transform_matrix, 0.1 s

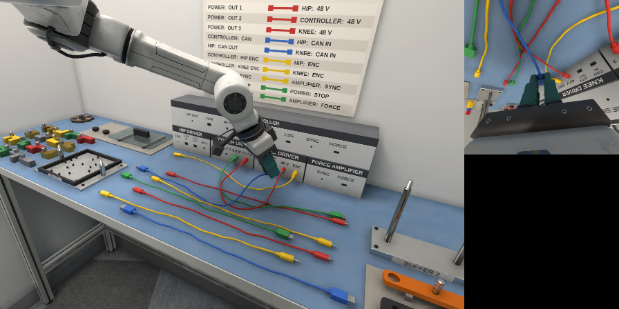R 786 -33 87, 38 -33 -86, 66 76 0, 16. Base. Camera 218 -197 407, 81 39 -44, 46 -89 4
matrix: -0.651 0.655 0.383 0.786 0.564 0.755 -0.334 -0.033 -0.508 -0.002 -0.861 0.087; gripper: 0.016
base: 0.000 0.000 0.000

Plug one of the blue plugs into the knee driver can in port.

matrix: -0.735 0.522 0.433 0.804 0.448 0.853 -0.267 -0.010 -0.508 -0.002 -0.861 0.085; gripper: 0.000
